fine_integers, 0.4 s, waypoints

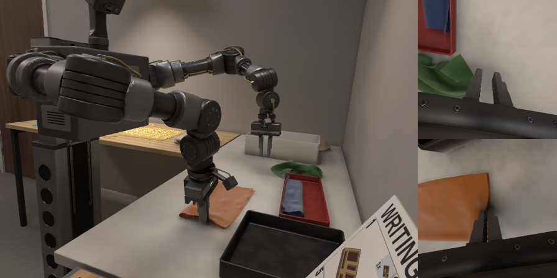R 515 -134 800, 0 23 -97, 0 -97 -23, 4. L 584 317 879, 5 1 -100, -100 -1 -5, 20. Base. Camera 765 -765 1161, -36 91 -22, 93 38 5
51471,-13401,80019,-29140,20,-19,408,58394,31691,87949,-22016,21890,-452,1980,0,0,0

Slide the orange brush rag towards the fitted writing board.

51553,-16479,79923,-29069,60,-14,0,61015,27892,87534,-21884,21465,-1077,1980,13,0,-9
